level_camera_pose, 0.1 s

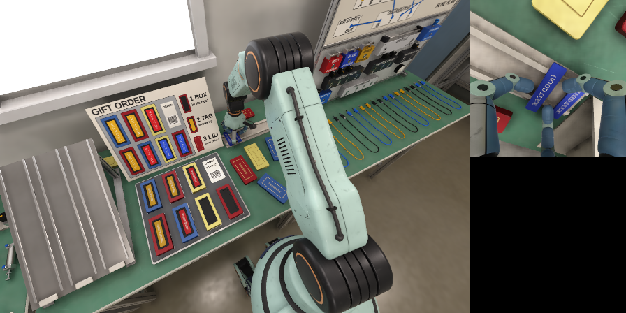R 0 684 579, 0 100 0, -89 0 -45, 44, tips 0 -30 133, 26 15 132, -26 15 133. Base. Head -28 56. Camera 1516, 0 83 56, 100 0 0
R500671395500600500411500455044t500500500i500500500m500500500 B500500500 E500500

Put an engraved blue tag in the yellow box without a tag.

R500671395500600500411500455036t500507499i495497500m505497500
